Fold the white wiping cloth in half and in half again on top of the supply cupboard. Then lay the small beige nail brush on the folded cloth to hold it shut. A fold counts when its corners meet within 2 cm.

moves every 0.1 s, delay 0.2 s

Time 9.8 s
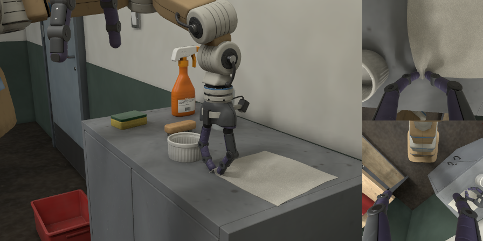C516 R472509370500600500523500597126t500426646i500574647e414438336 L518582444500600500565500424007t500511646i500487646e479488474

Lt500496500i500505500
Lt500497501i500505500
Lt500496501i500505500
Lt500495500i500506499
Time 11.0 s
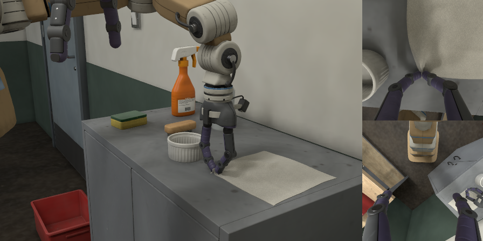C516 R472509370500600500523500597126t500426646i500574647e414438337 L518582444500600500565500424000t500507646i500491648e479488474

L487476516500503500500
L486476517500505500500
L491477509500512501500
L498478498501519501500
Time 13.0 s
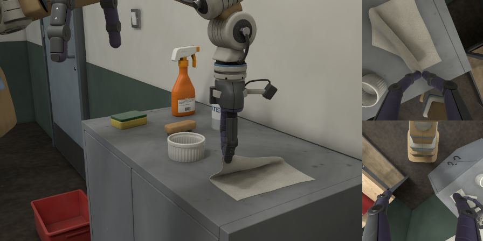C516 R472509370500600500523500597126t500426646i500574647e414438337 L522568427500600500506500400000t500506646i500491648e480479458

L505517486500503500500
L504517487
L503514488500502499500
L502510491
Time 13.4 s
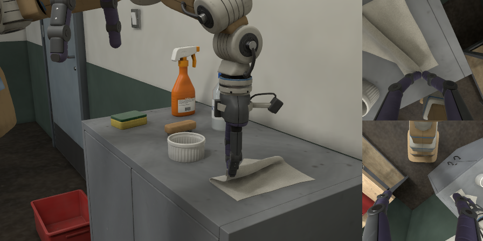C516 R473509370500600500523500597126t500426646i500574647e414438337 L524576421499600500503500400000t500506646i500491648e481485450

L500505495500501499500
hold
hold
hold
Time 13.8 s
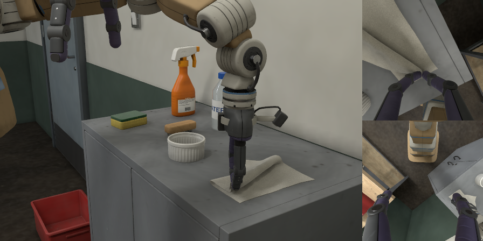C516 R472509370500600500523500597126t500426646i500574647e414438337 L525579420500600500501500400000t500506646i500491648e481488447

L499492499
L499485498
L500485496
L501489494
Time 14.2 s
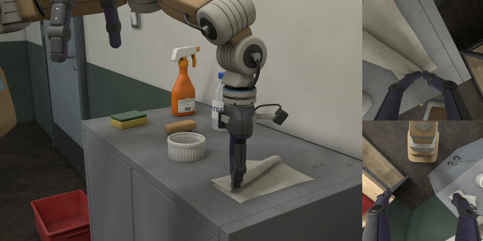C516 R472509370500600500523500597126t500426646i500574647e414438337 L525576419500600500501500400000t500506646i500491648e481486447

L501499494
L500508494
L499512496
L498509498
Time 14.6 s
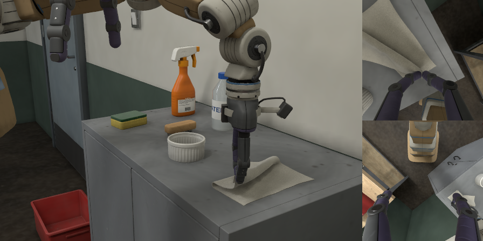C516 R472509370500600500523500597126t500426646i500574647e414438337 L527576417500600500501500400000t500506646i500491648e481487443

L498504499
hold
hold
Lt500490496
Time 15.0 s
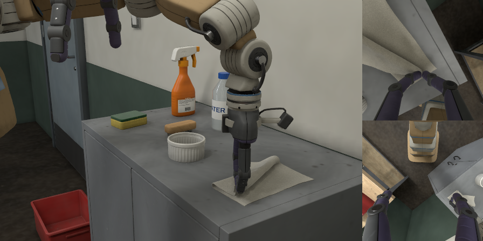C516 R472509370500600500523500597126t500426646i500574647e414438337 L527579416500600500501500400000t500506647i500491648e481489443

Lt500496497i500509495
L498499500t500507499i500497498
Lt500514500i500489499
Lt500515500i500487500
Lt500509500
Lt500503500i500496500
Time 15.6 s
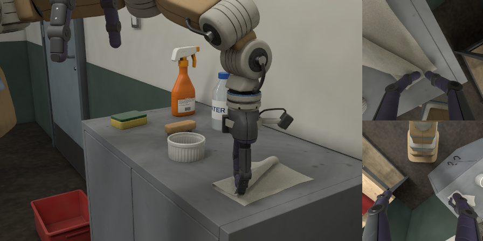C516 R472509370500600500523500597126t500426646i500574647e414438337 L527579416500600500501500400019t500519646i500483646e481489443

hold
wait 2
L498496499
L499487497
L500478497500499500500
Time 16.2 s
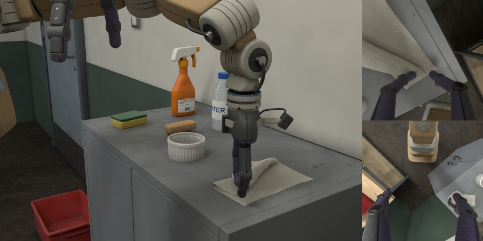C516 R472509370500600500523500597126t500426646i500574647e414438337 L527579416500600500501500400026t500522646i500479646e481489442

L502473505502494499500
L504473515503487497500
L507482524504481496500
L508491530505478495500
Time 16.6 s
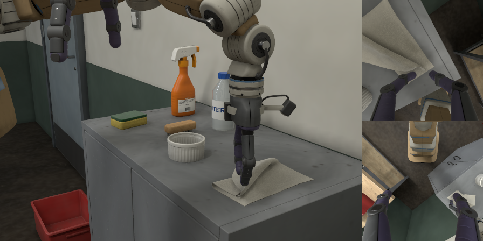C516 R472509370500600500523500597126t500426646i500574647e414438337 L529568419502600502511502401026t500522646i500479646e480483443

L509496532506477494500
L509496531506477493500
L509496530505477492500
L509495531504476491500
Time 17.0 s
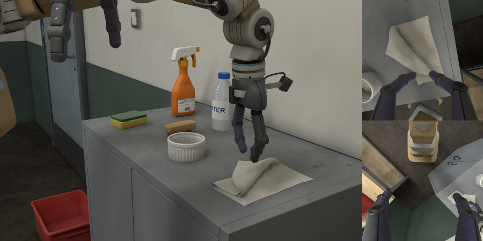C516 R472509370500600500523500597126t500426646i500574647e414438337 L534566433508599512545507411026t500522646i500479646e480483448

L508496530504477491500
L508496529504479492500
L507496524503482492500
L505497519502486493500
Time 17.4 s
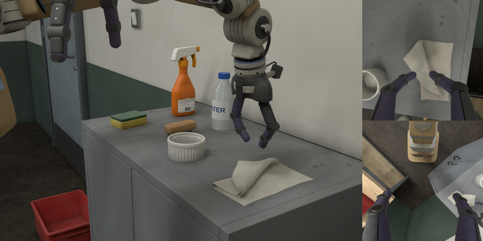C516 R472509370500600500523500597126t500426646i500574647e414438337 L538565445514597520570504429026t500522646i500479646e481483453

L501497511501492496500
L499498503
hold
hold
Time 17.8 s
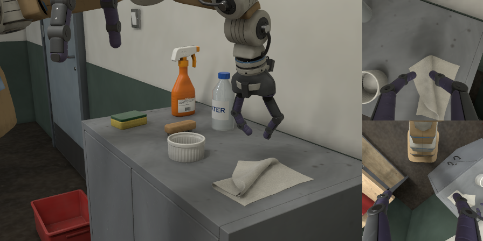C516 R472509370500600500523500597126t500426646i500574647e414438336 L541564452518595525582500442026t500522646i500479646e481484455

L493507505497500502500
L488517511493499505500
L487522514491499506500
L487523513491499506500
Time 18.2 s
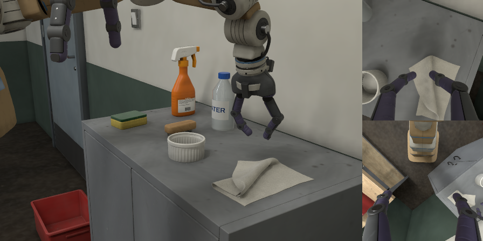C516 R472509370500600500523500597126t500426646i500574647e414438337 L539567453515596522582500443026t500522646i500479646e481485460

L489523510493499505500
L492520505496499503500
L495516502
L497511500499500500500
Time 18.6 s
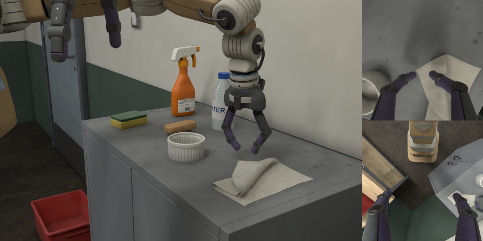C516 R472509370500600500523500597126t500426646i500574647e414438336 L535578459507599511583500444026t500522646i500479646e481491466

L498505500
hold
hold
hold
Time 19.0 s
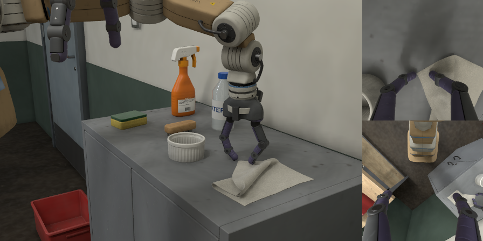C516 R472509370500600500523500597126t500426646i500574647e414438336 L535582459507599509583500444026t500522646i500479646e481493467

Lt500496500i500504500
hold
Lt500495500
Lt500496500i500504500
Lt500496500i500504500
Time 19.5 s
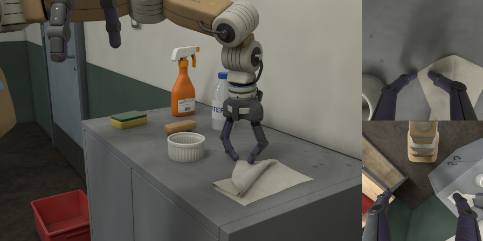C516 R472509370500600500523500597126t500426646i500574647e414438337 L535582459507599509583500444019t500518646i500482646e481493467

Lt500496500i500504500
Lt500496500i500504500
Lt500496500i500504500
Lt500496501i500504501
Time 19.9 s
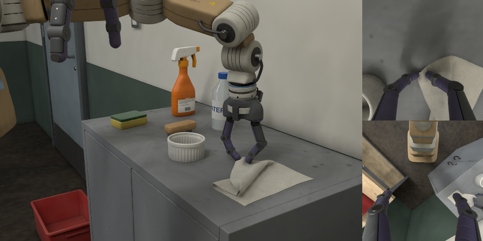C516 R472509370500600500523500597126t500426646i500574647e414438337 L535582459507599509583500444010t500513646i500486646e481493467

Lt500496501i500504501
Lt500496500i500504500
Lt500495500i500506500
R499499499 Lt500495500i500506500
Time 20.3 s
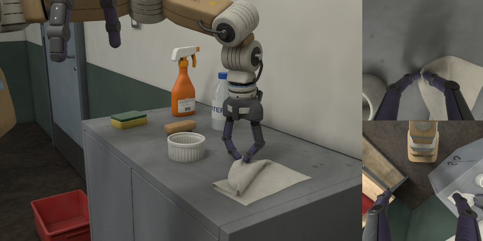C516 R472509370500600500523500597126t500426646i500574647e414438337 L535582459507599509583500444001t500508646i500489647e481493467

Lt500495500
Lt500497498i500505498
Lt500493497i500511496
Lt500489495i500516493
hold
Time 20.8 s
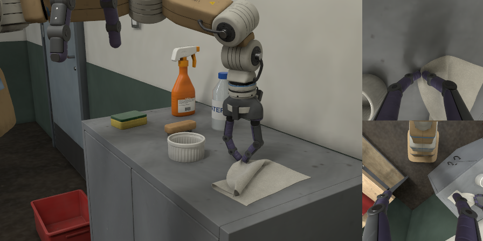C516 R472509370500600500523500597126t500426646i500574647e414439337 L535582459507599509583500444000t500506647i500490648e481493466

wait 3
L501492498499500500500
L504482496498500500500
L507476493497498498500
L508475491497497497500t500491496i500514494
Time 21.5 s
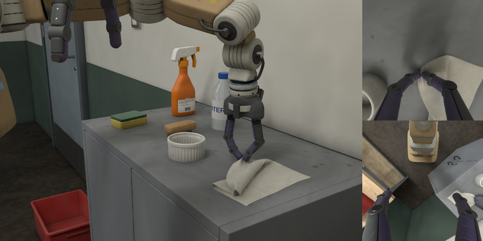C516 R473509370500600500523500597126t500426646i500574647e414438337 L536579458506599508583499444000t500506647i500490648e481492465

L510477490496495496500t500493497i500511496
L512482488495492494500t500494498i500509497
L515486487495490492500
L517490486495490491500
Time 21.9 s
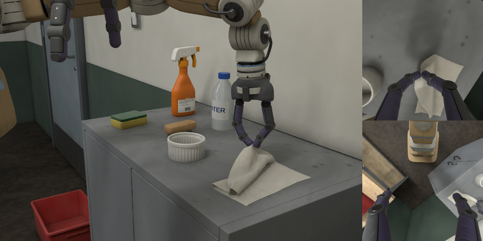C516 R472509370500600500523500597126t500426646i500574647e414438336 L542570454512599502587490451000t500506647i500490648e481488463

L517495485496490490500i500510496
L516499485496491489500
L514500487497493491500
L511501490497494493500t500494497i500511496
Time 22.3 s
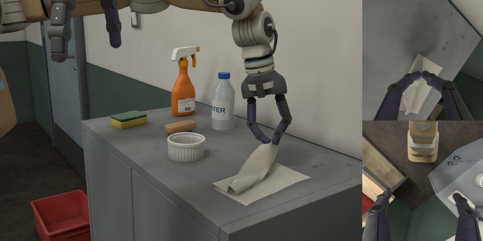C516 R473509370500600500523500597126t500426646i500574647e414438336 L551568448526596499591475466000t500506647i500489648e481489464

L505500494498496495500i500510496
hold
hold
hold
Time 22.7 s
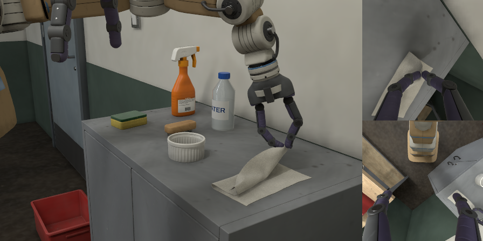C516 R473509370500600500523500597126t500426646i500574647e414438336 L554569445533594498590468472000t500506647i500489648e481490465

L498498499
hold
hold
hold
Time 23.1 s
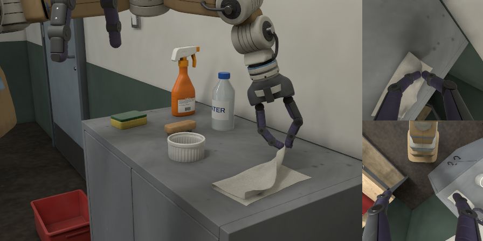C516 R473509370500600500523500597126t500426646i500574647e414438336 L554568445533594498590468472000t500505647i500489648e481490465

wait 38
L502506497500499497500
L507514494499499495500
L510518493499499493500
L510516493499499493500
L507513494498499494500i500511495
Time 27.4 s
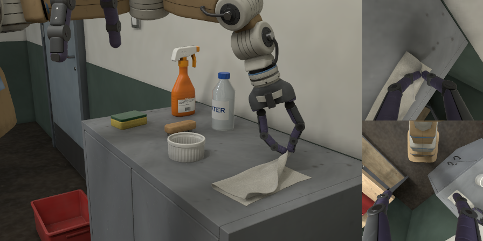C516 R472509370500600500523500597126t500426646i500574647e414438336 L557573444538593497589463473000t500505647i500489648e481494464

L504510495499499495500t500493497i500512495
L501504498t500494497i500510496
L499500499t500494498
hold
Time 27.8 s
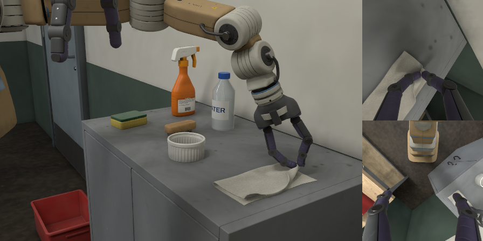C516 R472509370500600500523500597126t500426646i500574647e414438336 L561579441545589497586456475000t500505647i500489648e482498464

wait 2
Lt500495497i500510496
Lt500503499i500502498
Lt500518500i500488499
Lt500525500i500477499
Lt500523500i500478500
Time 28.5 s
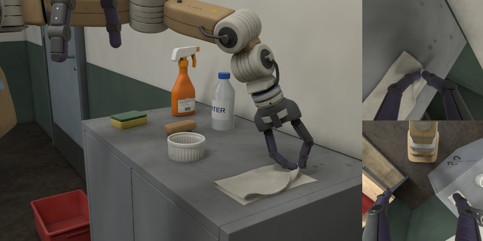C516 R473509370500600500523500597126t500426646i500574647e414438336 L561579441545589497586456475001t500508646i500490647e482499464

Lt500513499
hold
Li500496500
Li500496500
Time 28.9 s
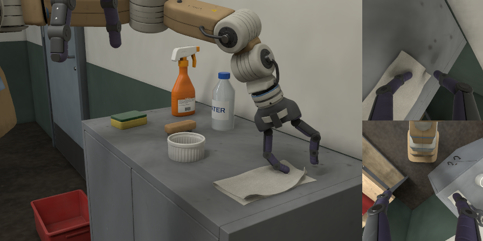C516 R472509370500600500523500597126t500426646i500574647e414438336 L561579441545589497586456475048t500534646i500469647e482498464

Li500495500
hold
Li500495500
L498497499
L501486498i500495501
L501475496498498500500
L493471494493492504500i500501500
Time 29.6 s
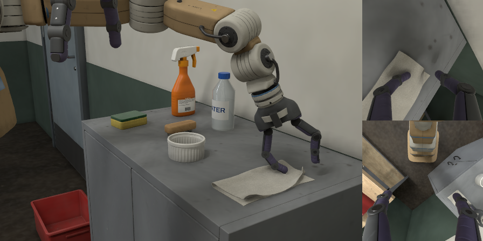C516 R473509370500600500523500597126t500426646i500574647e414438336 L561578441545589497586456475053t500534646i500465646e482497464

L484473493488485508500i500503500
L478481492484479511500
L475491491482476514500
L474494491482474516500
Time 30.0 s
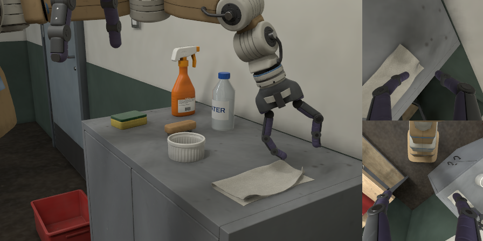C516 R472509370500600500523500597126t500426646i500574647e414438336 L558567439539592492592460495053t500535646i500465647e481492466

L474495491483474516500
L474495491486476516500
L476496491488478516500
L485497494492486510500
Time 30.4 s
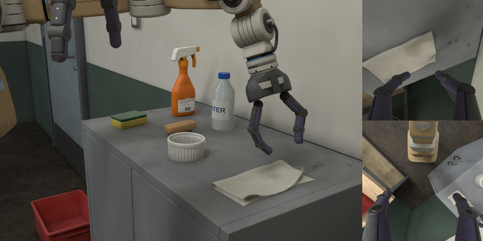C516 R473509370500600500523500597126t500426646i500574647e414438336 L548565435524595479591485538052t500535646i500466647e481493467

hold
L496499500
hold
hold
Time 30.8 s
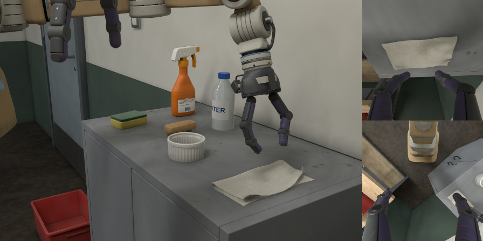C516 R473509370500600500523500597126t500426646i500574647e414438336 L543564433517595474585500553052t500535646i500466647e481493467

hold
L497498499
L500502500500497499500
L505507503498491497500
L508511505496487495500
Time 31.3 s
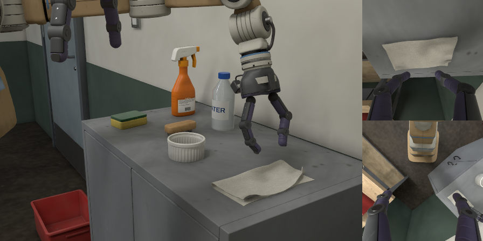C516 R472509370500600500523500597126t500426646i500574647e414438336 L544566433518595474583499556052t500535646i500466647e481494468

L509512505495486494500e494513520
L510512505495486494500
L510512505494486494500
L511513503494487495500
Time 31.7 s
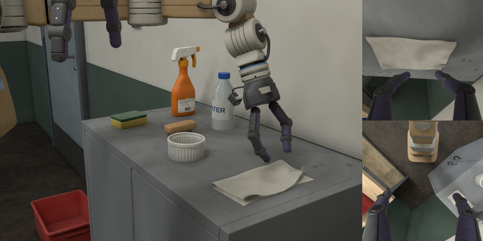C516 R472509370500600500523500597126t500426646i500574647e414438336 L549571435530592473571498570052t500535646i500466647e479499476

L512514501494489495500
L513514498496492496500
L512513494498496498500
L509510492
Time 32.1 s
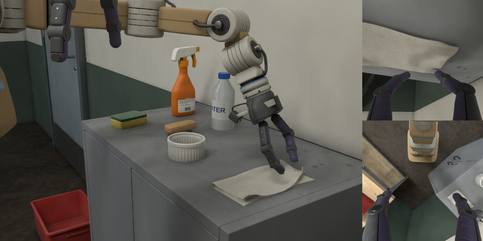C516 R472509370500600500523500597126t500426646i500574647e414438336 L555578436540587471558500581052t500535646i500466647e478506478

L505508493
L503504496
hold
L498498499
